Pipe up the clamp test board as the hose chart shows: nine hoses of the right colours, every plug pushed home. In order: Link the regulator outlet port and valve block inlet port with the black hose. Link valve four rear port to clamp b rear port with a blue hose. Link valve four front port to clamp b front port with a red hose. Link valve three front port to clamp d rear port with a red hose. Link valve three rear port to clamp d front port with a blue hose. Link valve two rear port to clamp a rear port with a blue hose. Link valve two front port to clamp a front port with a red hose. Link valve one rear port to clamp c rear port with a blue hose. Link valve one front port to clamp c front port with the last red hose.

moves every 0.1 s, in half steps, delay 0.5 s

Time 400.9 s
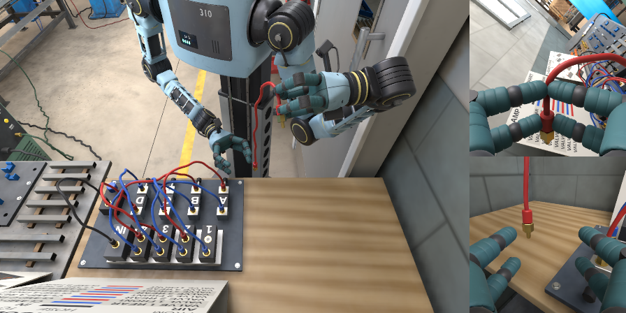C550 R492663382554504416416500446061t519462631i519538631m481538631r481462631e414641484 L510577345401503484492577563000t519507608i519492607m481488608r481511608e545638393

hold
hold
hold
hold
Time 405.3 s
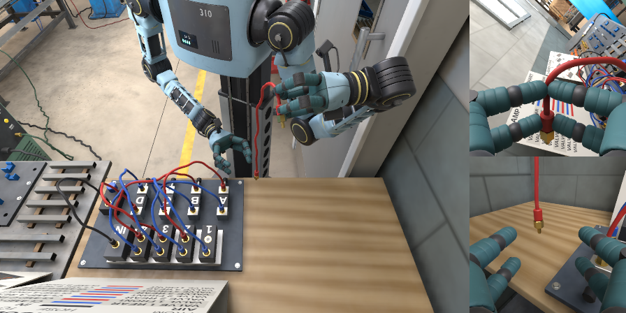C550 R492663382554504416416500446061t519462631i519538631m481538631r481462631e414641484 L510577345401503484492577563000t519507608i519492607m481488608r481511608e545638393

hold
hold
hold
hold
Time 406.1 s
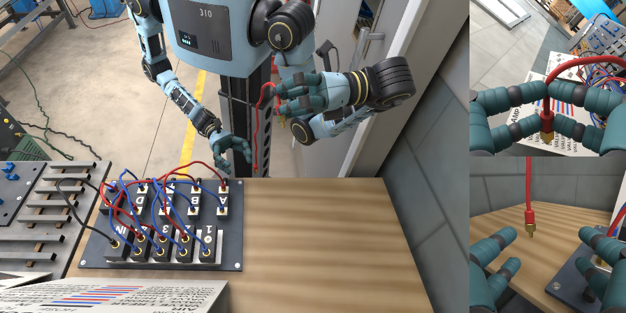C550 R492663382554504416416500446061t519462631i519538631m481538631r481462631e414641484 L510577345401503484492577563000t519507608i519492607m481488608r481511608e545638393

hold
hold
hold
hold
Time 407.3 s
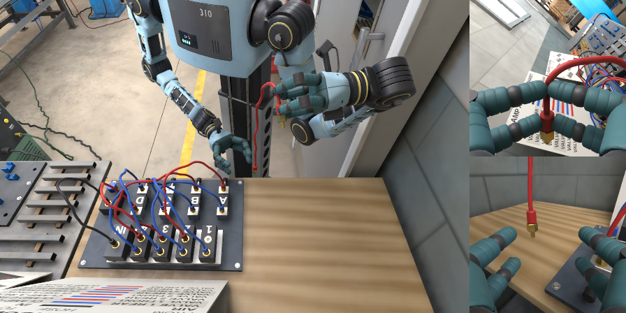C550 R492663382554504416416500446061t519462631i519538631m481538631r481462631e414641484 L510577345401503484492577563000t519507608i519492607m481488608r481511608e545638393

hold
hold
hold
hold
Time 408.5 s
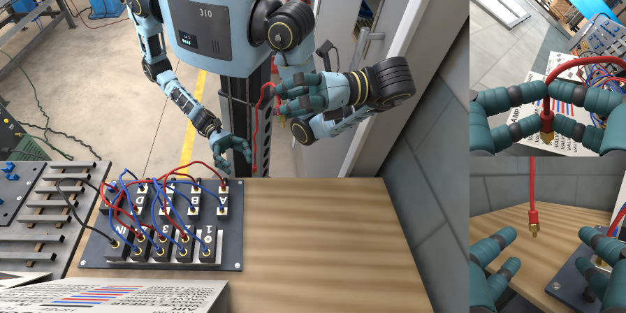C550 R492663382554504416416500446061t519462631i519538631m481538631r481462631e414641484 L510577345401503484492577563000t519507608i519492607m481488608r481511608e545638393

hold
R515480493t500505500i500495501m500495500r500505500
R532462483
R549452466t500505500i500495500m500495500r500505500
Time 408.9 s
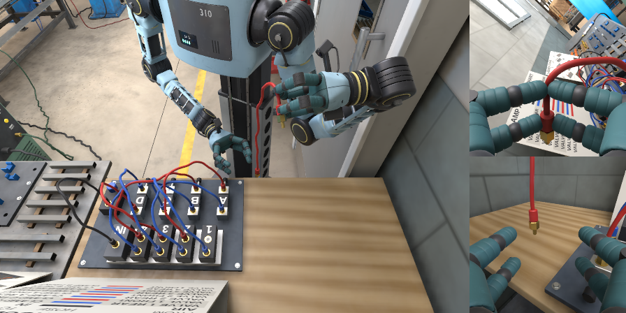C550 R492663382554504416416500446061t519462631i519538631m481538631r481462631e414641484 L510577345401503484492577563000t519507608i519492607m481488608r481511608e545638393

R555456453t500501500i500498500m500498500r500502500
R550470450t500509499i500487498m500487498r500513498
R540482454t500501500i500499500m500499500r500502500
R524492470t500510498i500486497m500486497r500514497
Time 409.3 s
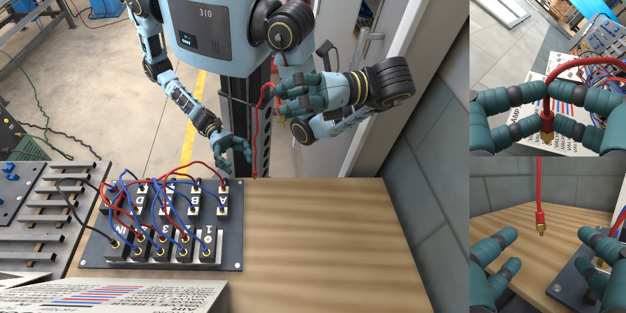C550 R493662381554503416416500446056t519464631i519536631m481537631r481463631e415641485 L509577345401503484492577563000t519507608i519492607m481488608r481511608e545638393

Rt500498500i500504500m500503500r500496500
Rm500504501
Rt500495501i500507501r500493501
hold
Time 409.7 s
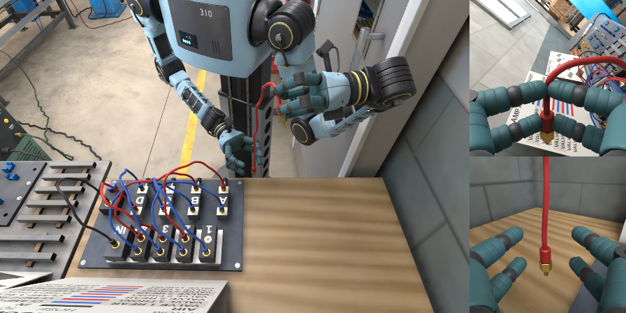C550 R502655373554503416416500446042t519470631i519529631m481529631r481471631e427642482 L510577345401503484492577563000t519507608i519492607m481488608r481511608e545638393

hold
hold
hold
hold
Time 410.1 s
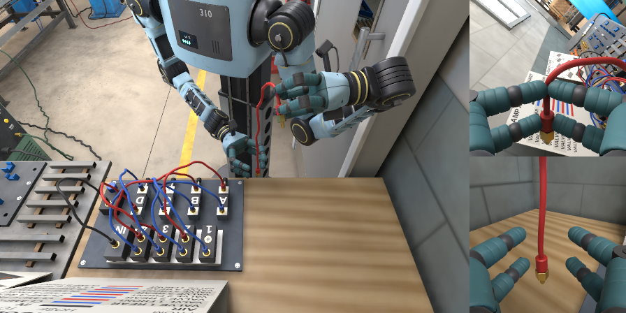C550 R504654370554503416416500446043t519470631i519529630m481529631r481471630e431642479 L510577345401503484492577563000t519507608i519492607m481488608r481511608e545638393

hold
hold
hold
hold
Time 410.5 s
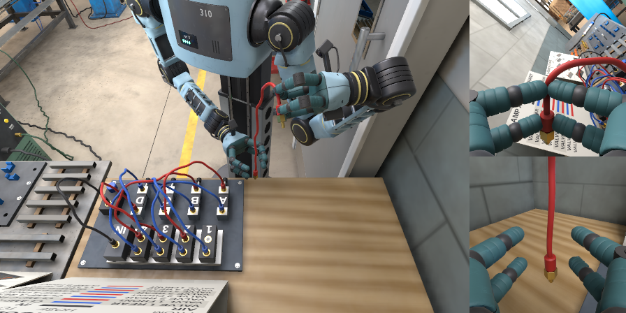C550 R504654370554504416416500446046t519469631i519531631m481531631r481469631e431642479 L510577345401503484492577563000t519507608i519492607m481488608r481511608e545638393

hold
hold
hold
hold
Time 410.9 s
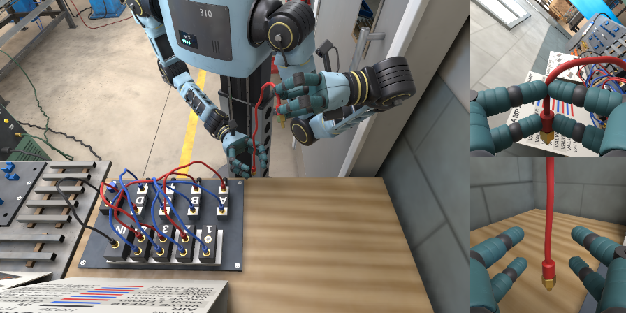C550 R504654370554503416416500446046t519469631i519531631m481531631r481469631e431642479 L510577345401503484492577563000t519507608i519492607m481488608r481511608e545638393

hold
hold
hold
hold
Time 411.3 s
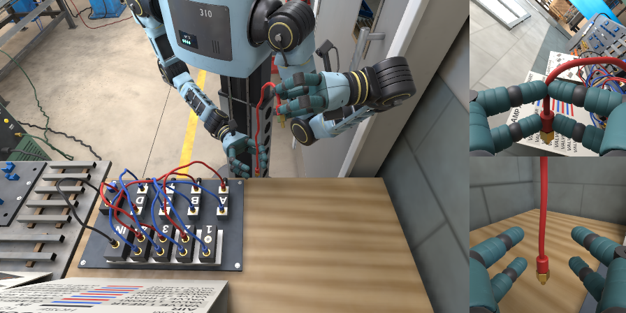C550 R504654370554503416416500446046t519469631i519531631m481531631r481469631e431642479 L510577345401503484492577563000t519507608i519492607m481488608r481511608e545638393

hold
hold
hold
hold
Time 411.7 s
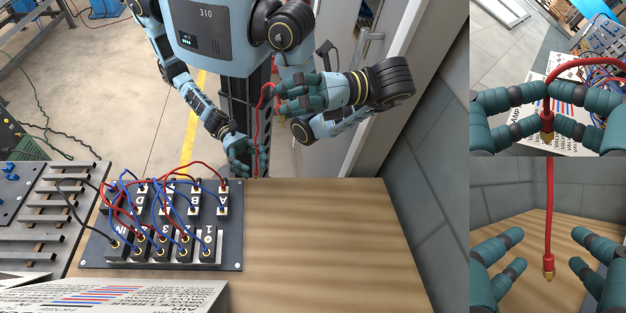C550 R504654370554503416416500446046t519469631i519531631m481531631r481469631e431642479 L510577345401503484492577563000t519507608i519492607m481488608r481511608e545638393

hold
hold
hold
hold
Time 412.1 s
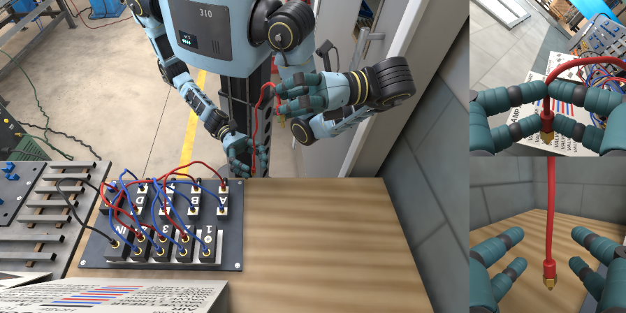C550 R504654370554503416416500446046t519469631i519531631m481531631r481469631e431642479 L510577345401503484492577563000t519507608i519492607m481488608r481511608e545638393

hold
hold
hold
hold
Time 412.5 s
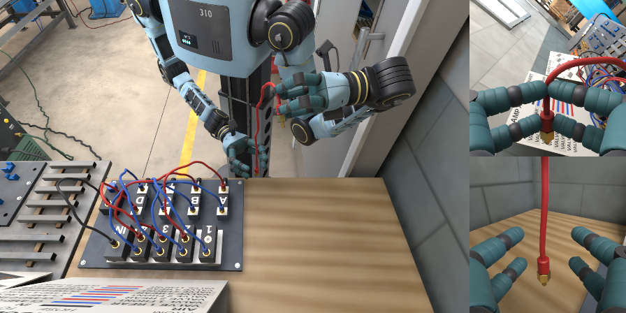C550 R504654370554503416416500446046t519469631i519531631m481531631r481469631e431642479 L510577345401503484492577563000t519507608i519492607m481488608r481511608e545638393

hold
hold
hold
hold
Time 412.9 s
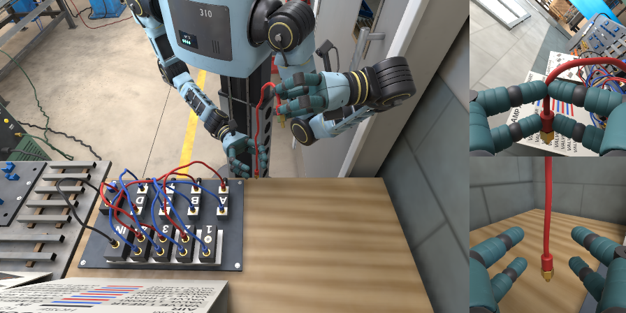C550 R504654370554503416416500446046t519469631i519531631m481531631r481469631e431642479 L510577345401503484492577563000t519507608i519492607m481488608r481511608e545638393

hold
hold
hold
hold
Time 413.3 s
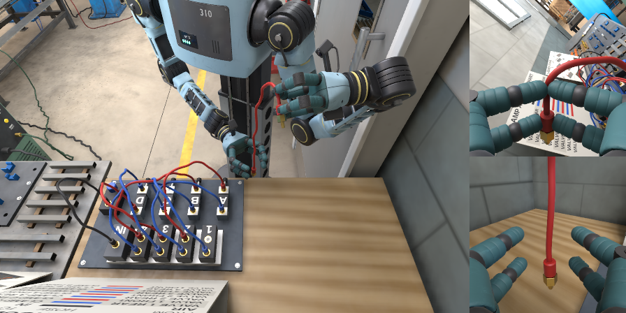C550 R504654370554503416416500446046t519469631i519531631m481531631r481469631e431642479 L510577345401503484492577563000t519507608i519492607m481488608r481511608e545638393

hold
hold
hold
hold
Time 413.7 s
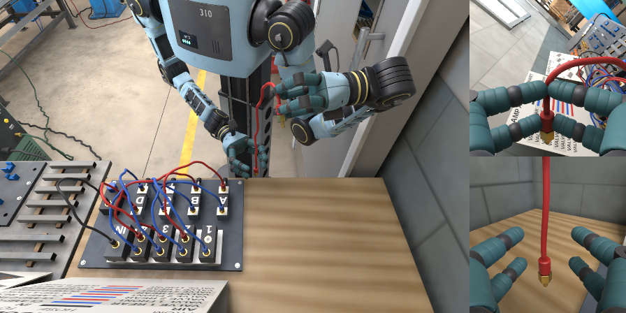C550 R504654370554503416416500446046t519469631i519531631m481531631r481469631e431642479 L510577345401503484492577563000t519507608i519492607m481488608r481511608e545638393

hold
hold
hold
hold
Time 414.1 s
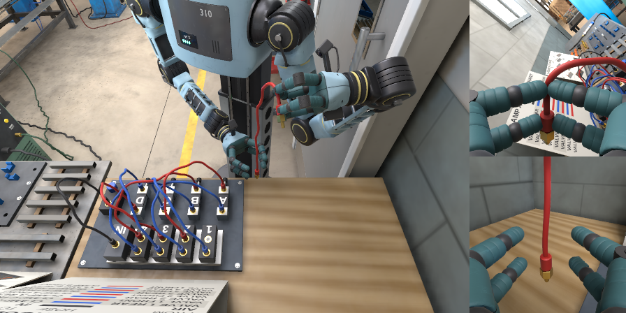C550 R504654370554503416416500446046t519469631i519531631m481531631r481469631e431642479 L510577345401503484492577563000t519507608i519492607m481488608r481511608e545638393

hold
hold
hold
hold
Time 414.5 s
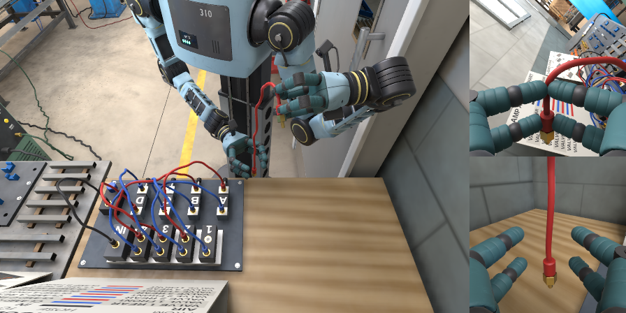C550 R504654370554503416416500446046t519469631i519531631m481531631r481469631e431642479 L510577345401503484492577563000t519508608i519492607m481488608r481511608e545638393

hold
hold
hold
hold
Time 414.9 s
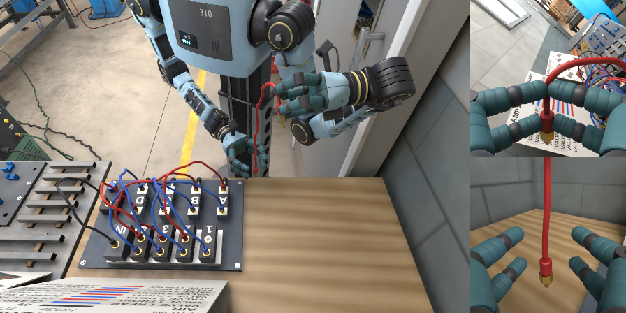C550 R504654370554503416416500446046t519469631i519531631m481531631r481469631e431642479 L510577345401503484492577563000t519508608i519492607m481488608r481511608e545638393

hold
hold
hold
hold
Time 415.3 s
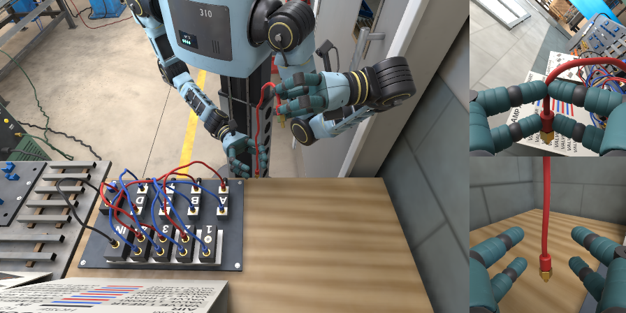C550 R504654370554503416416500446046t519469631i519531631m481531631r481469631e431642479 L510577345401503484492577563000t519508608i519492607m481488608r481511608e545638393

hold
hold
hold
hold
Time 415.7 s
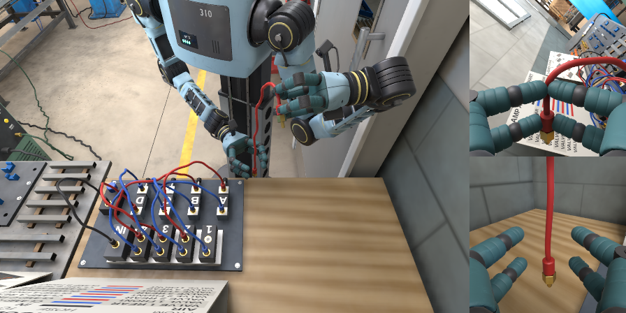C550 R504654370554503416416500446046t519469631i519531631m481531631r481469631e431642479 L510577345401503484492577563000t519508608i519492607m481488608r481511608e545638393

hold
hold
hold
hold
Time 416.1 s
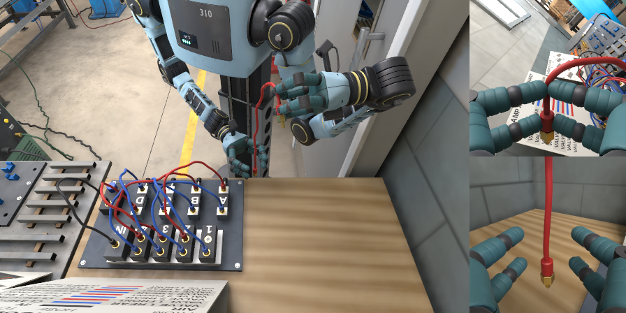C550 R504654370554503416416500446046t519469631i519531631m481531631r481469631e431642479 L510577345401503484492577563000t519508608i519492607m481488608r481511608e545638393

hold
hold
hold
hold
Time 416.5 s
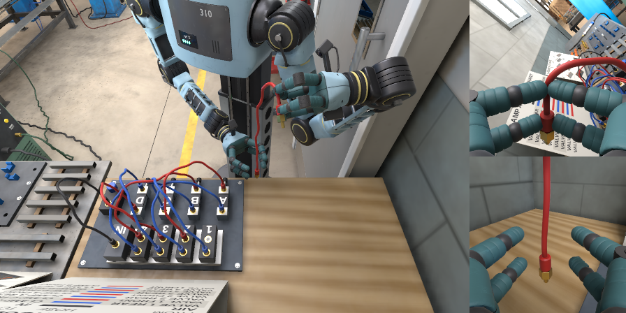C550 R504654370554503416416500446046t519469631i519531631m481531631r481469631e431642479 L510577345401503484492577563000t519508608i519492607m481488608r481511608e545638393

hold
hold
hold
hold
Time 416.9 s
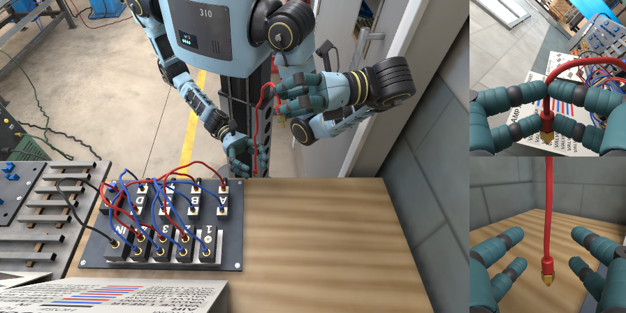C550 R504654370554503416416500446046t519469631i519531631m481531631r481469631e431642479 L510577345401503484492577563000t519508608i519492607m481488608r481511608e545638393

hold
hold
hold
hold
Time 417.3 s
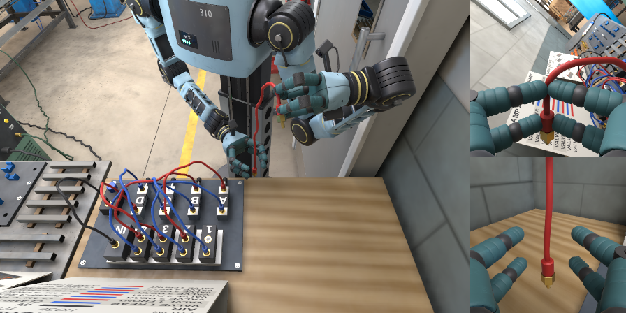C550 R504654370554503416416500446046t519469631i519531631m481531631r481469631e431642479 L510577345401503484492577563000t519508608i519492607m481488608r481511608e545638393

hold
R502500501t500505500i500495500m500495500r500505500
R502502501
Rt500505500m500495500
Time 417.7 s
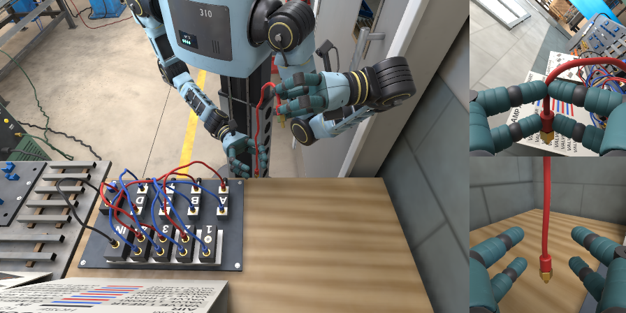C550 R504654370554503416416500446046t519469631i519531631m481531631r481469631e431642479 L510577345401503484492577563000t519508608i519492607m481488608r481511608e545638393

Rt500505500i500495500m500494500r500505500
Rt500505500m500494500r500505500
Rt500505500i500496500m500494500
Rt500505500i500496500m500494500r500505500
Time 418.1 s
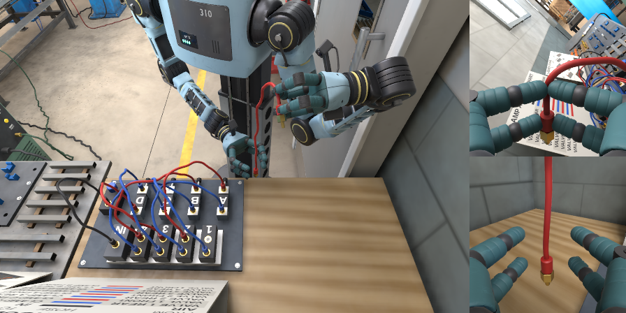C550 R504655370554503416416500446042t519471631i519529631m481530631r481471631e431642479 L510577345401503484492577563000t519508608i519492607m481488608r481511608e545638393

Rt500505500i500496500m500494500r500504500
Rt500505500i500496500m500494500r500504500
Rt500505500i500496500m500494500r500504500
Rt500505500i500496500m500494500r500504500
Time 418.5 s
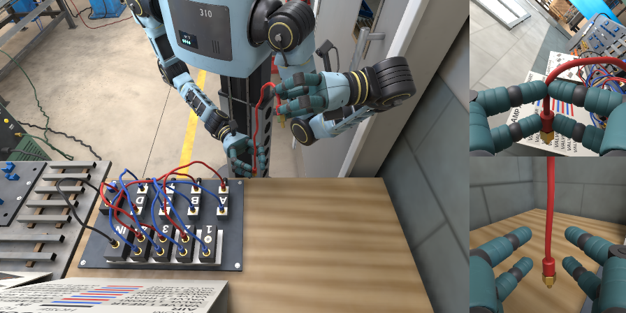C550 R504655370554503416416500446031t519477631i519524631m481523631r481476631e431642479 L510577345401503484492577563000t519508608i519492607m481488608r481511608e545638393

Rt500505500i500496500m500494500r500504500
Rt500505500i500496500m500494499r500504500
Rt500505500i500496500m500494499r500504500
Rt500505500i500496500m500499499r500499500
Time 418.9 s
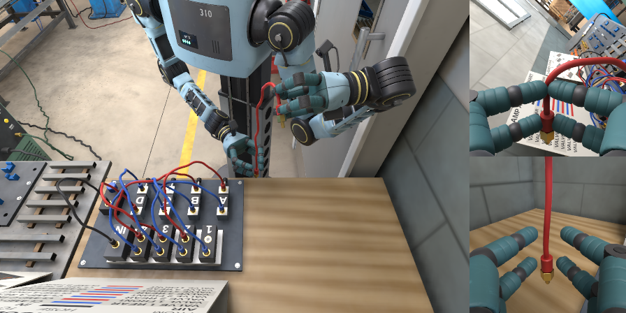C550 R504655370554504416416500446020t519484631i519520631m481516631r481481631e431642479 L510577345401503484492577563000t519508608i519492607m481488608r481511608e545638393

Rt500506500i500501501
Rt500506499i500502500
Rt500506500
Rt500503499i500495499m500496499r500504499
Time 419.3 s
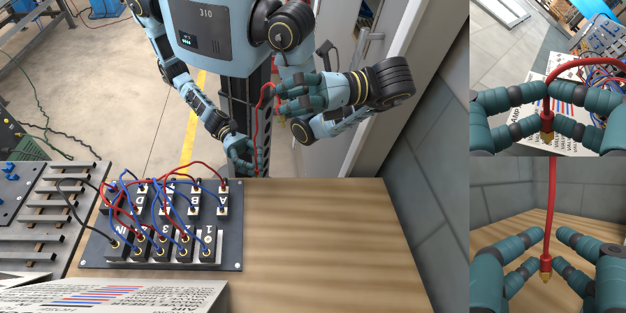C550 R504655370554503416416500446010t519489631i519515631m481511632r481484631e431642479 L510577345401503484492577563000t519508608i519492607m481488608r481511608e545638393

Rt500507496i500487496m500488496r500512496
Rt500512493i500479492m500481491r500520492
Rt500514492i500478490m500480490r500521491
hold
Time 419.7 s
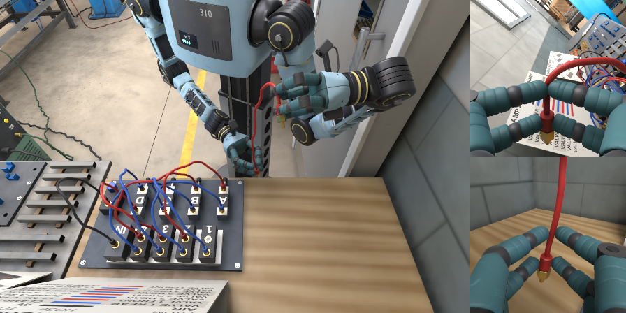C550 R504655370554503416416500446005t519494632i519516631m481511631r481483631e431642479 L510577345401503484492577563000t519508608i519492607m481488608r481511608e545638393

hold
Rt500514493i500480491r500518492
R500498503t500503496i500490495m500491495r500509495
Rt500486499i500506499m500509499r500494499
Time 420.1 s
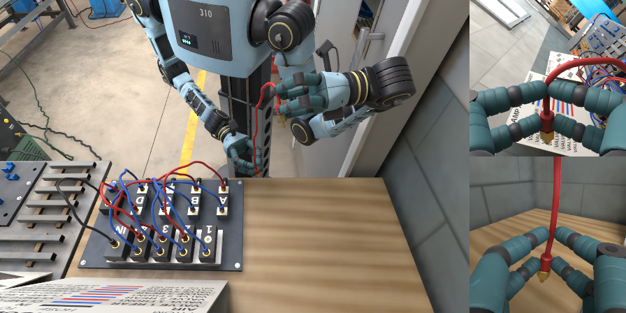C550 R504655370554503416416500446003t518495632i519514631m481510631r481485631e431642479 L510577345401503484492577563000t519508608i519492607m481488608r481511608e545638393

Rt500476500i500517500m500520500r500484500
Rt500475500i500520501m500522500r500482501
Rt500485500i500514501r500487501
Rt500495500m500507500
Rr500498500
